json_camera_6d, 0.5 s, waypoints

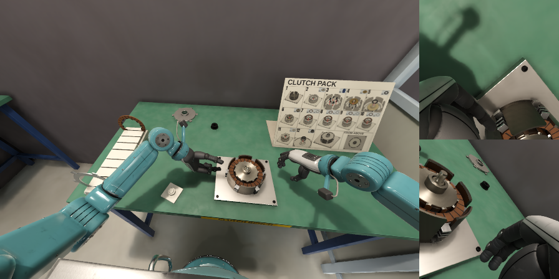R 283 115 544, -5 59 80, -43 -74 52, 40, tips 15 19 124, 23 74 125, 7 74 125. L 32 93 539, 99 17 4, 15 -71 -69, 13, tips 15 -27 124, 15 -67 126, 6 -43 72. Base. Camera 546, 0 -68 -74
{"right": {"position": [0.283, 0.115, 0.544], "rotation": [-0.901, 0.322, -0.291, -0.431, -0.738, 0.520], "gripper": 0.040, "thumb": [0.015, 0.019, 0.124], "index": [0.023, 0.074, 0.125], "middle": [0.007, 0.074, 0.125]}, "left": {"position": [0.032, 0.093, 0.539], "rotation": [0.086, -0.685, 0.723, 0.147, -0.709, -0.689], "gripper": 0.013, "thumb": [0.015, -0.027, 0.124], "index": [0.015, -0.067, 0.126], "middle": [0.006, -0.043, 0.072]}, "base": [0.000, 0.000, 0.000]}

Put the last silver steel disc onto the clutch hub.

{"right": {"position": [0.283, 0.115, 0.544], "rotation": [-0.901, 0.322, -0.291, -0.431, -0.737, 0.520], "gripper": 0.040, "thumb": [0.015, 0.019, 0.124], "index": [0.023, 0.075, 0.125], "middle": [0.007, 0.075, 0.125]}, "left": {"position": [0.007, 0.089, 0.529], "rotation": [0.134, -0.732, 0.668, 0.173, -0.646, -0.743], "gripper": 0.003, "thumb": [0.016, -0.033, 0.123], "index": [0.016, -0.061, 0.124], "middle": [0.006, -0.043, 0.074]}, "base": [0.000, 0.000, 0.000]}
